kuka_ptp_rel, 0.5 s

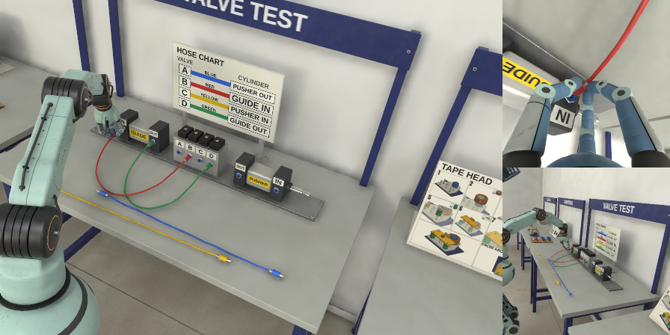R joints -30 54 57 -11 47 -66, 632 345 72, 28 6 -96, -20 98 1, 7, tips 0 -16 148, 6 6 146, -7 7 147. Torso joints 291. Base. Camera -435 -690 1032, 74 30 -60, 45 -89 11

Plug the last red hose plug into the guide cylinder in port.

PTP_REL {A1 0.09, A2 0.76, A3 -1.45, A4 0.17, A5 0.67, A6 -0.30}
GRIP(4.4)
